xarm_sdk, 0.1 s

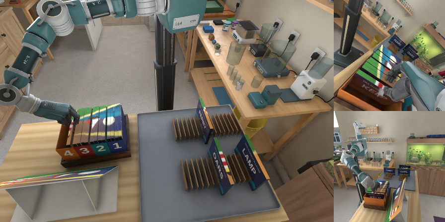R 301 -600 176, 3 8 -100, 22 97 8, 15, tips 14 32 124, 24 62 125, 7 62 125, -10 43 56, -22 42 51. Base. Camera 856 -416 757, -60 27 -76, 40 92 1
arm.set_servo_cartesian([301.3, -599.8, 175.8, 175.3, 0.7, 167.5])
arm.set_gripper_position(129)
arm.move_thumb(14.5, 32.4, 123.9)
arm.move_index(23.6, 61.7, 125.0)
arm.move_middle(6.5, 62.1, 124.7)
arm.move_ring(-10.2, 42.7, 55.6)
arm.move_little(-21.9, 41.6, 50.5)
base.move(0.0, 0.0, 0.0)

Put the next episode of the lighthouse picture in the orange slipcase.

arm.set_servo_cartesian([326.7, -562.7, 186.6, 175.2, 0.7, 167.5])
arm.set_gripper_position(269)
arm.move_thumb(14.5, 23.9, 123.9)
arm.move_index(23.6, 68.9, 124.9)
arm.move_middle(6.6, 69.2, 124.8)
arm.move_ring(-10.2, 41.7, 58.6)
arm.move_little(-21.9, 40.6, 53.5)
base.move(0.0, -0.1, 0.0)
